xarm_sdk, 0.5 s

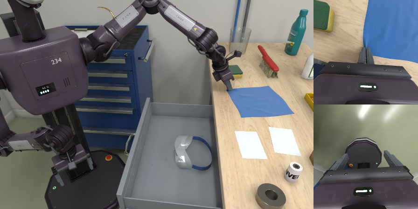R 318 -61 17, 0 0 -100, 0 -100 0, 110. L 442 686 171, 22 38 -90, 87 -49 1, 2. Camera 954 -95 737, -66 46 -59, 60 80 -5
right.set_servo_cartesian([317.8, -61.1, 17.2, 179.9, 0.1, 0.0])
right.set_gripper_position(850)
left.set_servo_cartesian([442.3, 685.7, 171.4, 179.6, -25.9, 60.9])
left.set_gripper_position(15)

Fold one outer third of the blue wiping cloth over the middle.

right.set_servo_cartesian([318.0, -61.4, 17.0, 179.9, 0.1, 0.0])
left.set_servo_cartesian([386.5, 673.7, 171.3, 179.9, -25.8, 60.9])
left.set_gripper_position(0)
